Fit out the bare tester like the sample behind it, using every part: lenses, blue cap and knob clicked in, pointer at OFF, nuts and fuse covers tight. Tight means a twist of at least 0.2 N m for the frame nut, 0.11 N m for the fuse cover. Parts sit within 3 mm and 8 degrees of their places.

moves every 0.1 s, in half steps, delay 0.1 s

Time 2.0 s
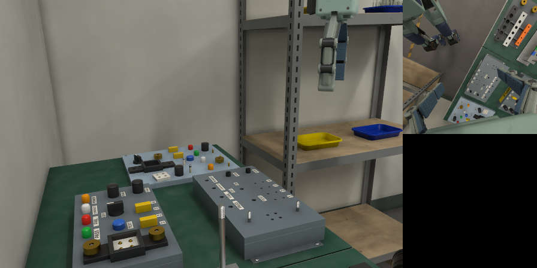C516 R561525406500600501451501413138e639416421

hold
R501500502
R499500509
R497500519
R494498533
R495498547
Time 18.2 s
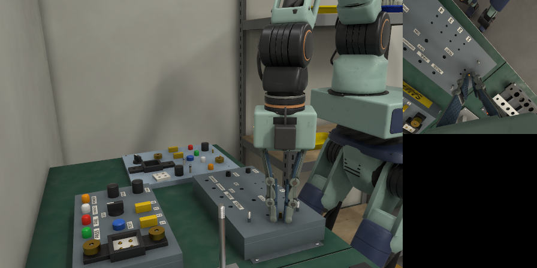C516 R535575383499600500598501480011e564436427

R496466510500500500505
R490466534500498500500
R487472559
R482480583500498500500
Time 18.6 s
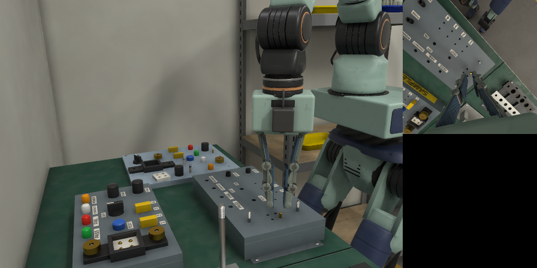C516 R534568386499600500598501480016e567431432

R479486597500496500500
R475490603502496499500
R472490606502496499500
R473494608502494499500
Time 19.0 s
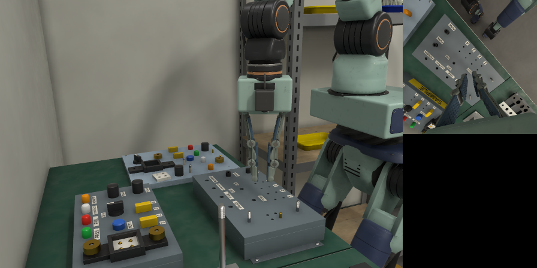C516 R529565406499600499599501483016e567425444

R475496609
R475498605500496500500
R475500603502494499500
R475502603502494499500
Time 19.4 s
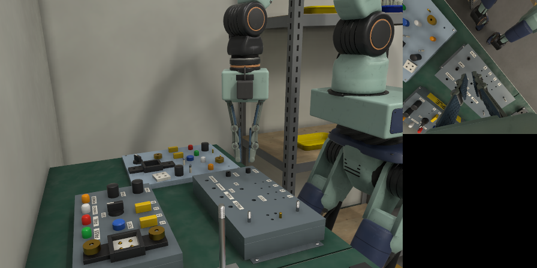C516 R523564430499600499599501486016e567422457

R474504606502496499500
R475504605503496501500
R474506607503494501500
R475510605
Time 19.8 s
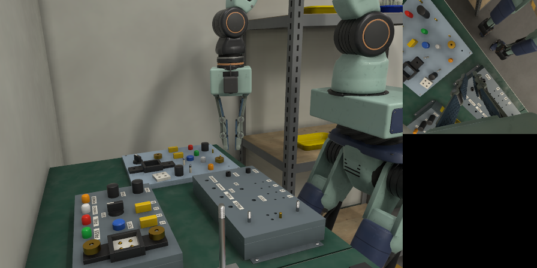C516 R518564453499600499600501490016e565422466

R475512603500496500500
R475514603
R476518600503496501500
R476522596503496501500
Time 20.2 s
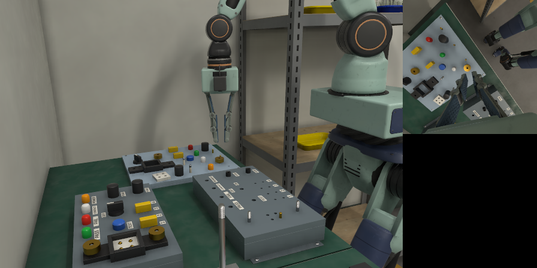C516 R513567476500600499600500494016e560424477

R478528589
R485534564500498500500
R492538533
R496540512503498501500
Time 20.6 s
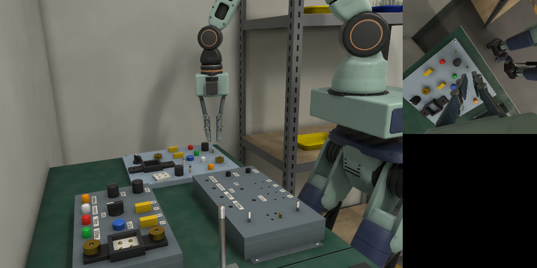C516 R508573494500600499600500496016e554429487

R499536503
R500528500
R500520500
R498512501
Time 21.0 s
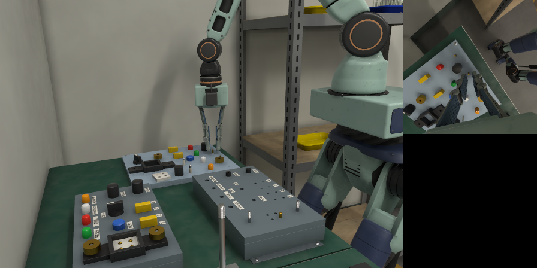C516 R508581496500600500600500497016e548433489

R498508501
R500504500
hold
hold
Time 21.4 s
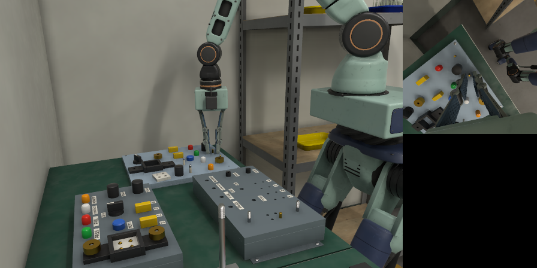C516 R508583496499600500600501497016e547435489

hold
hold
hold
R501500497500500500484
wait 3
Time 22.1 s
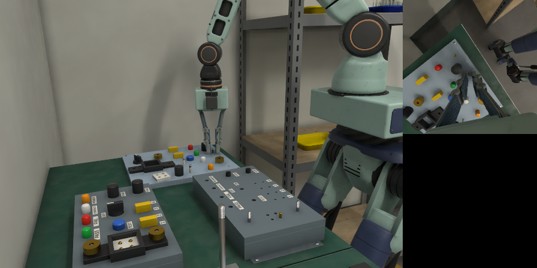C516 R508583496499600500600501497009e547435488

hold
hold
hold
hold
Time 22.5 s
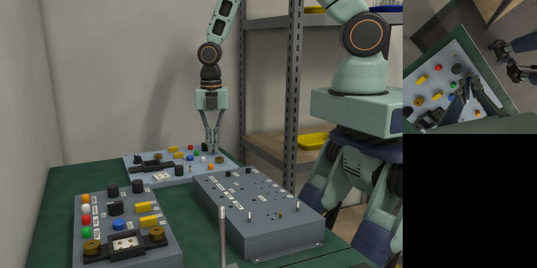C516 R508583496499600500600501497003e547435488

R500490500
R500478500
R500460500e528476489
R499446498500502500500e537468485
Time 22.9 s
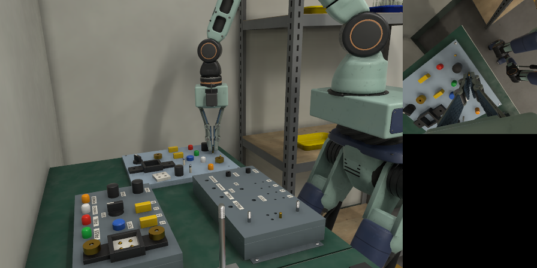C516 R508579496499600500600501497003e548433488

R502446488500510500500e537470481
R505454474500522500500
R511462446500534500500
R517466420499542498500
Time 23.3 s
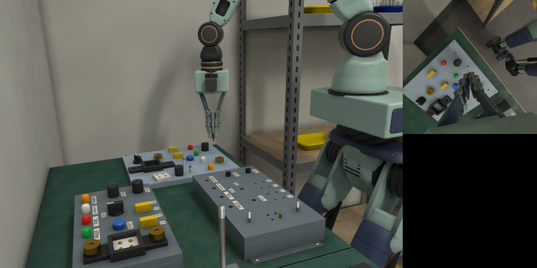C516 R508568492499600500599501485003e556427484

R522472405499548498500
R526476399499554498500
R526482393500560500500
R526488393500564500500
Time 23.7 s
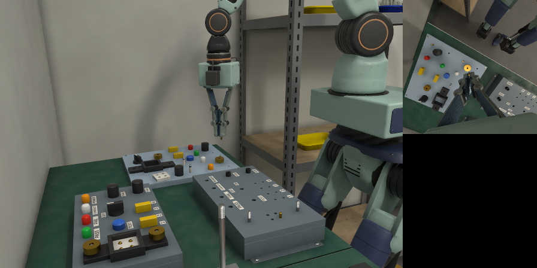C516 R513562470499600501586501449003e564422472

R525492391497568499500
R525494391497570499500
R526496393498570501500
R527498392498572501500
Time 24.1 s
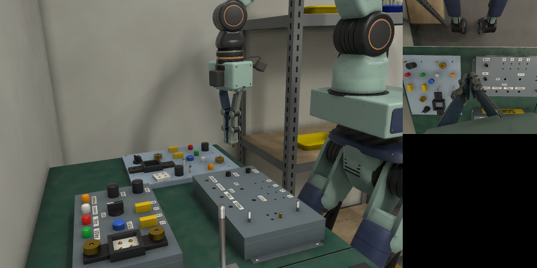C516 R519560446499600501550501413003e569420460

R526498393499570498500
R524500389499570498500
R523502391498568501500
R524504393498568501500
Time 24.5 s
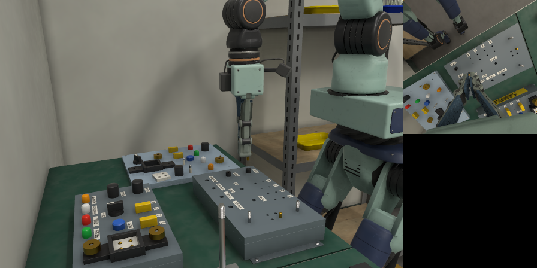C516 R524560421500600502500502400003e572422448

R525508395498562501500
R525516397498558501500
R523522407498552501500
R520524421498546501500
